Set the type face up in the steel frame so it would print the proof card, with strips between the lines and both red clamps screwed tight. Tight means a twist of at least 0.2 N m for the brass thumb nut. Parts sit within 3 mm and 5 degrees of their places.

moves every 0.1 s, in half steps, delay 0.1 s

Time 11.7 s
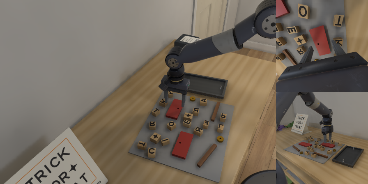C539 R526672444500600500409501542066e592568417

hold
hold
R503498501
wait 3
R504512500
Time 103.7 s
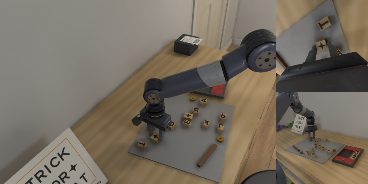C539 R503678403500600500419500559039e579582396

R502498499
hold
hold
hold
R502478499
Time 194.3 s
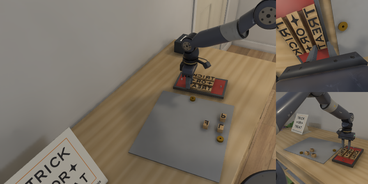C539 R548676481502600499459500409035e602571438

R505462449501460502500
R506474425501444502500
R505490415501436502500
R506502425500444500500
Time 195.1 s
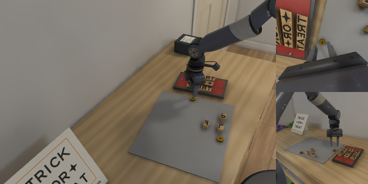C539 R549672460501600500515500401035e604559425

hold
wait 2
R503508501
R503520501
R502526499
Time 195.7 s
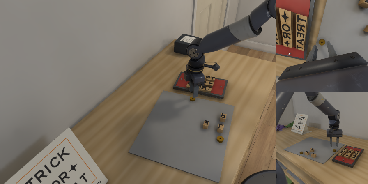C539 R549674460500600500515500401035e603560426

R502524499
R503522501
R503520501
R502512499
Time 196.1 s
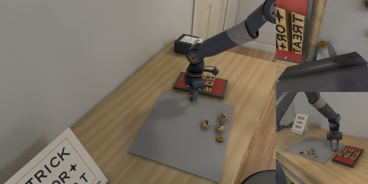C539 R549680460501600500515500401035e601563427

R502504499
hold
R502498499501502502481
R502498499
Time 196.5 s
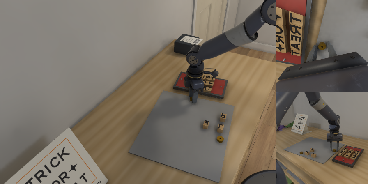C539 R549681460500600500515500401034e601563427

R502498499500500500500
hold
hold
hold
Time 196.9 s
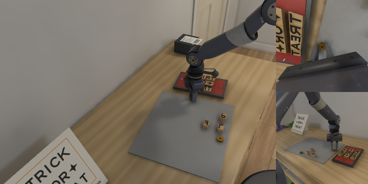C539 R549681460500600500515500401024e601563427

R502480499
R504462500500498500500
R515452505500484500500
R528452513498468501500
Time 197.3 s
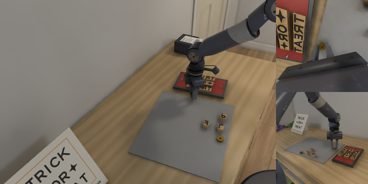C539 R550676460500600500517500401024e602561426

R544466520498452501500
R558486523500440500500
R560496524500432500500
R560498524500430500500
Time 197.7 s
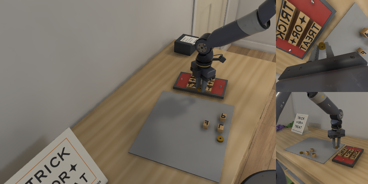C539 R561670465500600499559500419024e611554428

R561498526502430499500
R561500526502432499500
R558500525500432500500
R558498525500432500500
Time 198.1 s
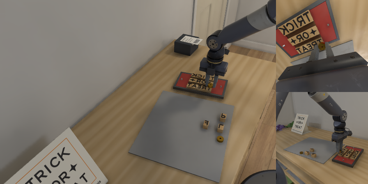C539 R573670470500600500589500455024e616552430

R556500524500436500500
R551502522500442500500
R538506516500458500500
R523510511502474499500
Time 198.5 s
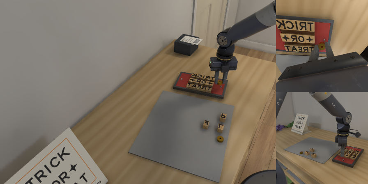C539 R584671475500600500600500499024e622550433

R512512504502488499500
R504510500500496500500
R502508499
R502506499
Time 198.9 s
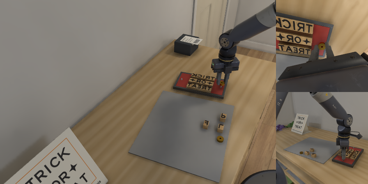C539 R586674476500600500600500507024e622551435

R501504497
hold
hold
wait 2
R501502502
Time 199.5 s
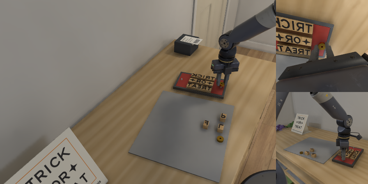C539 R586674476500600500600500507024e622551435

R501504502
R501504502
R502504499
R502504499
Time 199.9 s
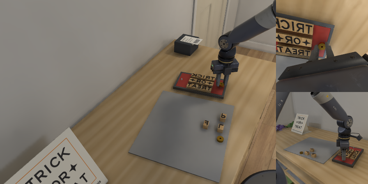C539 R586675477500600500600500507024e622552436

R502504499
R502504499
R500504500
R500500500500500500490
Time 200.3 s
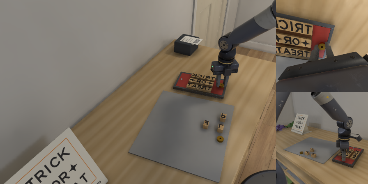C539 R586677477500600500600500507023e621552436

hold
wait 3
R502500499500546500500
R502500499500592500500
R502500499500608500500
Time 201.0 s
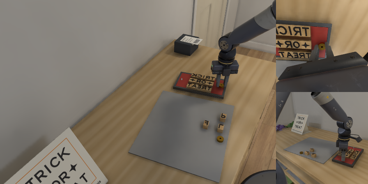C539 R586677477500600500599500483023e621552436

R502500499500608500500
R502500499500608500500
R501500497500608500500
R501500497500608500500
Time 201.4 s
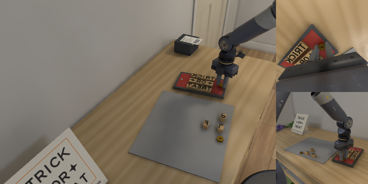C539 R586677476500600500555500417023e621552436

R501500497500608500500
R501500497500608500500
R501500497500600500514
R501500497500564500510
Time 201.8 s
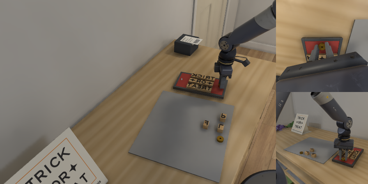C539 R586677476500600500477500403023e621552436

hold
hold
R502498499
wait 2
R498500494
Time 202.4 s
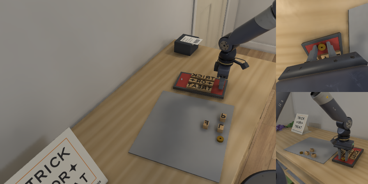C539 R586677476500600500459500409033e621552436

R497502491
R508500488
R522500483
R521500475
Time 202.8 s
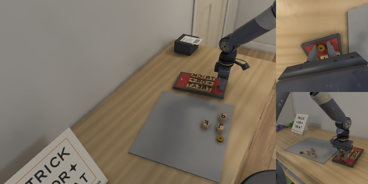C539 R587677475500600501460501409034e621552435

R509500467
R495500463
R483500466
R474500482
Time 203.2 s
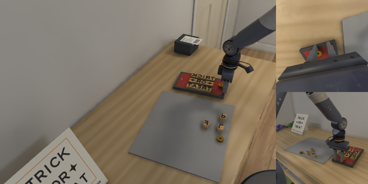C539 R588677468501600500459501409033e621550432

R469500497
R467500510
R468500516
R472500521
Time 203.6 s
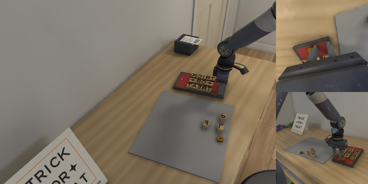C539 R581677468501600500459500409033e618552432

R479500525
R492500531
R510500533
R521498526
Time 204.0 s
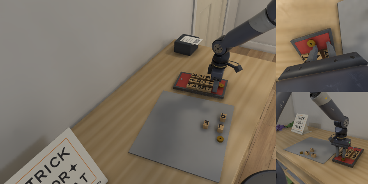C539 R578677473500600500459500409033e617554434

R526498518
R533500503
R534500487
R536500482
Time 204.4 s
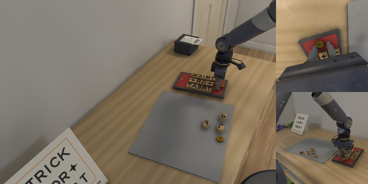C539 R584678476500600501460500408034e620553436

R534498481
R523498475
R508500469
R495500463
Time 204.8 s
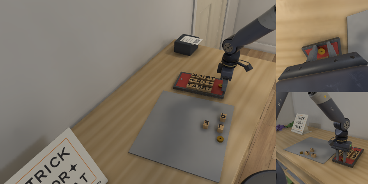C539 R589677472500600501459501409034e622551435

R483498466
R476498481
R471500498
R467500510
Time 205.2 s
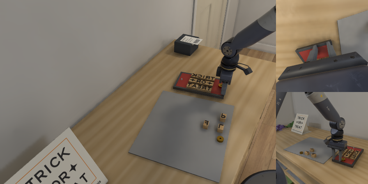C539 R586677466501600500459500409033e620550432

R468500516
R472500521
R477498524
R492498531
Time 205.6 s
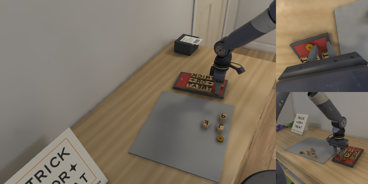C539 R578678470500600500459500409033e617553433

R509500535
R519500529
R527498520
R534498505
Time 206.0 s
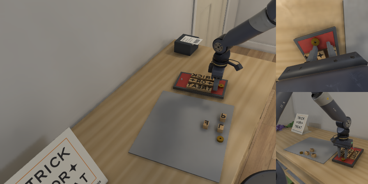C539 R580678476500600500460500408033e618554436

R536498489
R534500483
R532500482
R521500475
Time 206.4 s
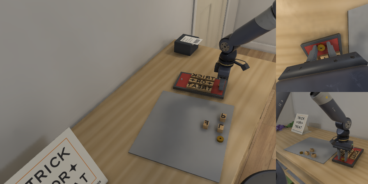C539 R587678475500600500460500408033e621552436

R508498469
R497500463
R483500466
R474498482
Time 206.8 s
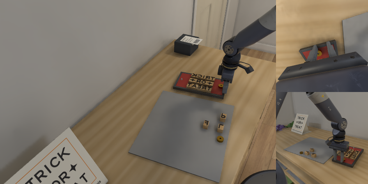C539 R588678467501600500459500409033e621550432

R469498497
R467498508
R468498516
R470498522
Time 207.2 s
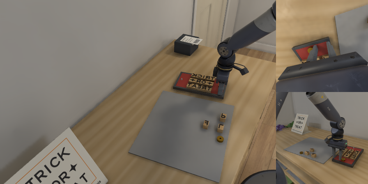C539 R582678467501600500459500409033e619551432

R477498524
R490498531
R508500533
R521500528
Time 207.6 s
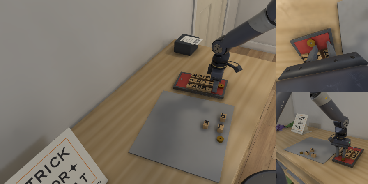C539 R579678474500600500459500409033e617554435

R527498520
R534498505
R535498491
R525498493
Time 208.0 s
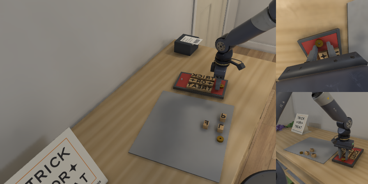C539 R583678476499600500460500408034e619554436

R515500499
R506500504
hold
hold
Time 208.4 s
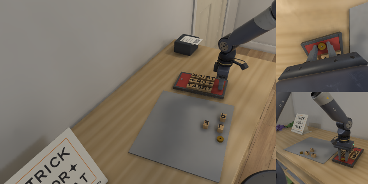C539 R586678476500600500460500409033e621553436

hold
R500498500500500500487
hold
hold
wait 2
